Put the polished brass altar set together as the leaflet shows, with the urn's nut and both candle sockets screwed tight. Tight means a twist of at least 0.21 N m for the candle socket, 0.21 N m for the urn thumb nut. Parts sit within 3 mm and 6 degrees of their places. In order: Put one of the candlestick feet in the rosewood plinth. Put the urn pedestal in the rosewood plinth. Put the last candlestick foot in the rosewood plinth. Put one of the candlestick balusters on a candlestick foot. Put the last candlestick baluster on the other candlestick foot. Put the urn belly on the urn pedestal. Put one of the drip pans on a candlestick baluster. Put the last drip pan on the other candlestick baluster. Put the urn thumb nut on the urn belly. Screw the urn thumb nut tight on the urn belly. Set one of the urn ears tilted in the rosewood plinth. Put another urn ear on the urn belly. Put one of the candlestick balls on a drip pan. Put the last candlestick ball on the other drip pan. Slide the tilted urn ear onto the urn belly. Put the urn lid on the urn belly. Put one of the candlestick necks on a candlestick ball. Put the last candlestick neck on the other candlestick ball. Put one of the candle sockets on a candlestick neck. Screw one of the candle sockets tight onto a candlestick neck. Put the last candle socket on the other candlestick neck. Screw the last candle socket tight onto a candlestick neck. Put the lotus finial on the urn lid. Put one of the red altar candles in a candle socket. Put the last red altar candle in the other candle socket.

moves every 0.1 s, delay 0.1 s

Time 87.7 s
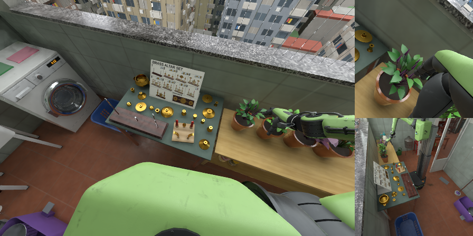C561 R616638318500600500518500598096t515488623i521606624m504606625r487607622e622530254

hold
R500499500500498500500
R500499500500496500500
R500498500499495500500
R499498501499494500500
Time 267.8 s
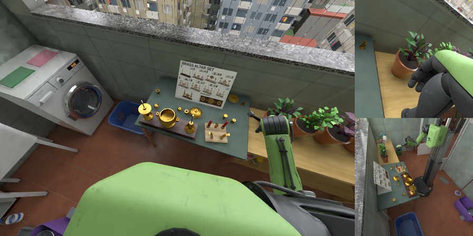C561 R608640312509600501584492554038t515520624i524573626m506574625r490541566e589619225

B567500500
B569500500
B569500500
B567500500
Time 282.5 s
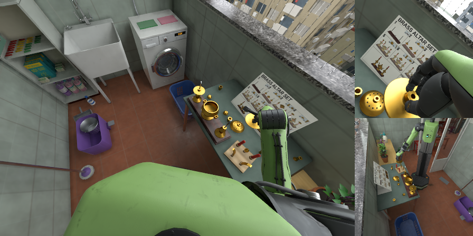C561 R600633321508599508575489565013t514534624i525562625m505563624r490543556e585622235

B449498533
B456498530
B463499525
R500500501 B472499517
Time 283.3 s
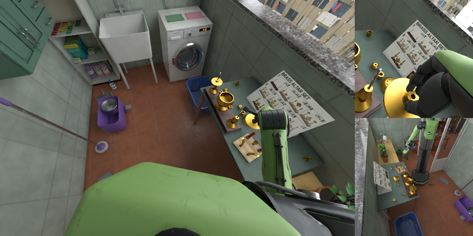C561 R600633320508599508575488565013t514534624i524562625m507563624r490543556e585622235

hold
hold
hold
R501489503500502500500 B500500500
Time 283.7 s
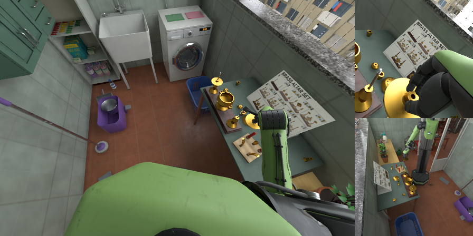C561 R600634320508599508575489565013t514534624i524562625m507563624r490543556e585622234

R503481510
R505482524500500500500
R507490535500497500500
R505500544500492500500
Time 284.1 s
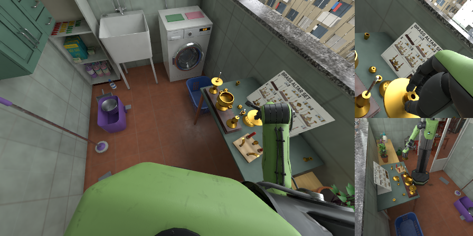C561 R601628325508599508576489564013t514534624i524562625m507563624r490543556e584621242

R501510547500489500500
R498521540501489500500t503521492i498490496m499491497
R498527528501491499500
R499529514501493499500
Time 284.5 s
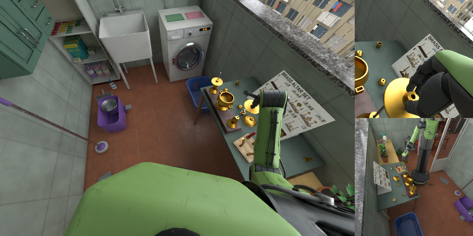C561 R602632343506599508567489573013t514534624i524562625m507563624r490543556e579621255

R499524505
R499515500501498500500
hold
hold
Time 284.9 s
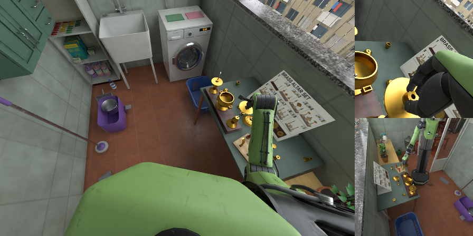C561 R602642347506599509562489578013t515534624i524562624m506563625r490543556e576623254

hold
R500500500499501501500
R500501501499502502500
R500501501499502502500
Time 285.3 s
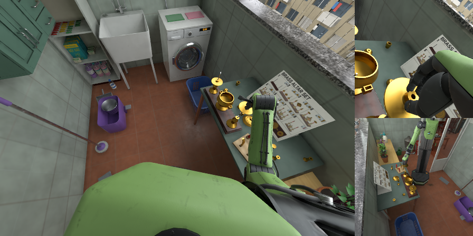C561 R602643347506599509563490577013t515534624i524562624m506563625r490543556e576623254

R500501501498502502500
R500502501
R500503500
R500504499
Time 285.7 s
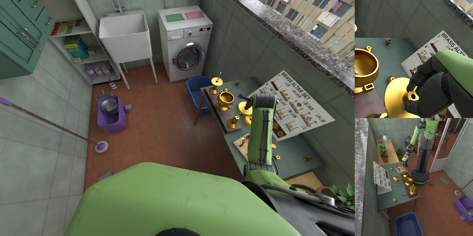C561 R602644347504600507565493576013t515534624i524562624m506563625r490543556e575623256

R499504499
R499504500500499500500
R499504500
R500503500
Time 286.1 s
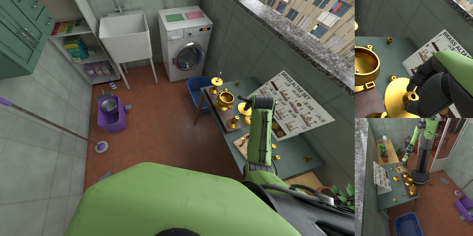C561 R602646347504600507564493576013t515534624i524562624m506563625r490543556e575623256

hold
hold
hold
hold
R499505500501499500500
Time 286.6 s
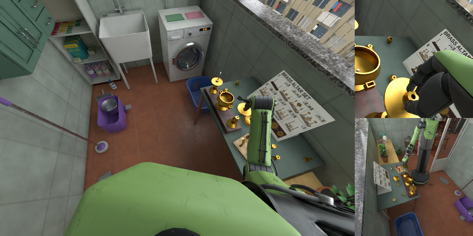C561 R602647347504600507564493576013t515534624i524562624m506563625r490543556e575623255

R499512499
R499520499500498500500
R500524500500497500500
R499528500500497500500
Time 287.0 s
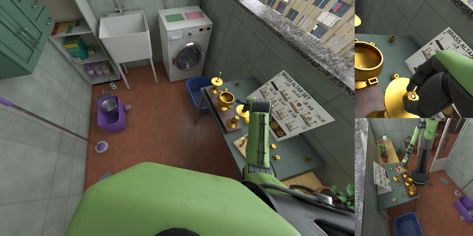C561 R602653347504600507562492578013t515534624i524562624m506563625r490543556e574624254

R499529500500497500500
R499527500500497500500
R499524499
R499519499501498500500
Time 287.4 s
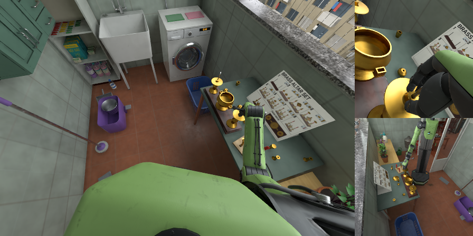C561 R602666347503600507559493580013t515534624i524562624m506563625r490543556e572625252

R500514499t501515495i499492498m500493497
R500507500t500505498i500497499m500497499
R499502500t500499500i500501500m500501500
Rt500498500i500502500m500502500
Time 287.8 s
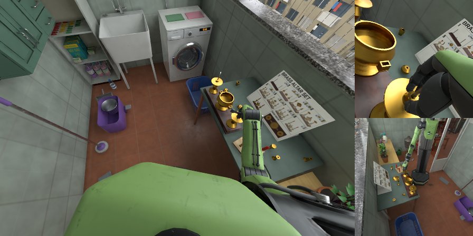C561 R602671347503600508558492581014t515533624i524562625m506564625r490543556e571626251

Rt500497500i499503500m500503500
Rt500496500i500504500m500504500
Rt500490500i500509500m500509500r500498504
Rm500506500r500497506
Ri500504500r500497507
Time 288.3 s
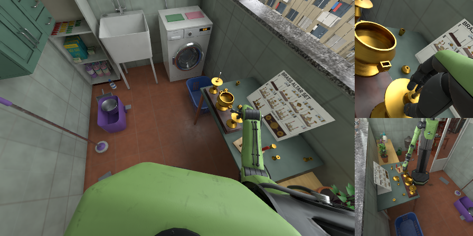C561 R602671348503600508558492581025t514528624i524568625m506569625r490543557e571626251

Rt501497500r500499506
R501501499r500500504
hold
Rr500500501
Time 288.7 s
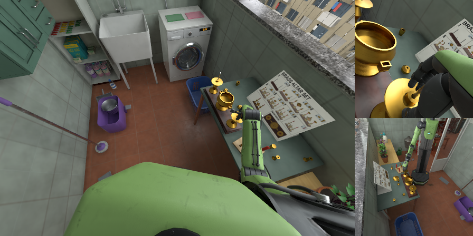C561 R602671347503600508558492581036t515522624i524572625m506573625r490540565e571626251

Rr500500501
hold
R501494500t500496500i500504501m501503500
R502484499500502500500
R511482496501503498500t500497500
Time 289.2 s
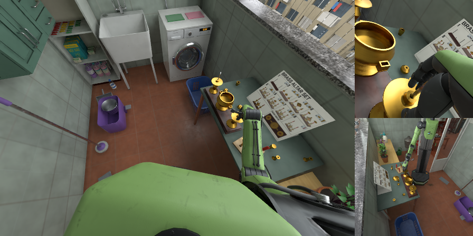C561 R603669347504600507558492581039t515520624i524574625m506574625r490540566e571626251

R526490490503505496500i500501500m500501500
R538499481503507496500
R543503474501510497500
R544505469499513499500
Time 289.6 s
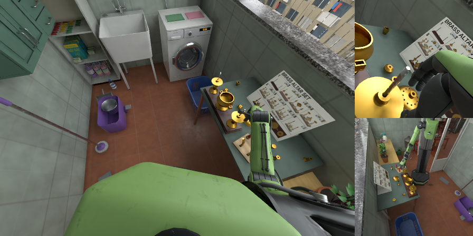C561 R614666342509599510564487575043t515518624i524576626m507576625r490540566e577624247

R543506467498517501500
R542506466498518501500
R542507466499518501500
R543509465500518500500
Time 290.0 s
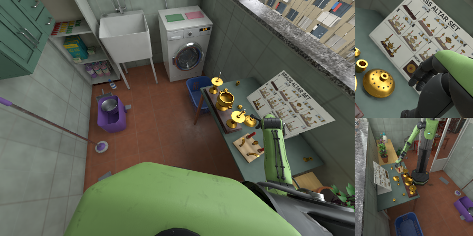C561 R632669328510599506580489558043t515518624i524576626m506576625r490540566e587620239

R543510465501518500500
R542513466500516500500
R542516467500514499500
R538519470500510499500
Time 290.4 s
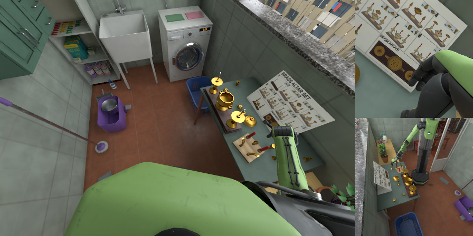C561 R649674314510599504592489537043t515518624i524576626m506576625r490540566e594615234

R533522474500506499500
R525523480500501499500
R515523488501497499500
R506517494501495499500
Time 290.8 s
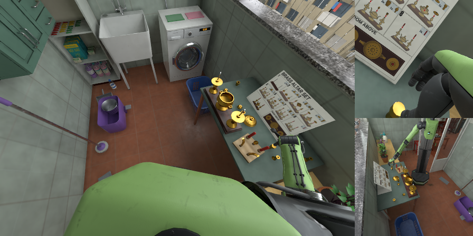C561 R662684304511599503594488531043t515518624i524576626m506576625r490540566e597613234

R501508498
R500501499
hold
hold
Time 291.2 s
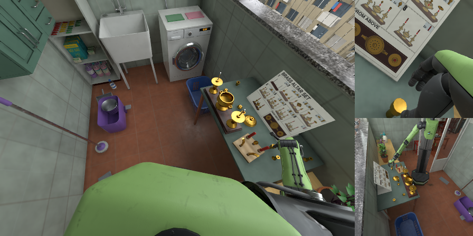C561 R663687303512599505593487534043t515518624i524576626m506576625r490540566e596614235

hold
hold
hold
R500499501
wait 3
R500509500500498500500
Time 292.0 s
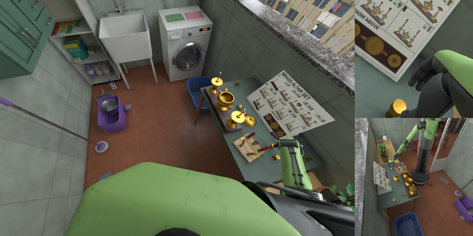C561 R663687303512599505593487534043t515518624i524576626m506576625r490540566e596614235

R500517500500495500500
R499522500500494500500
R500520501500494500500
R500517500500495500500
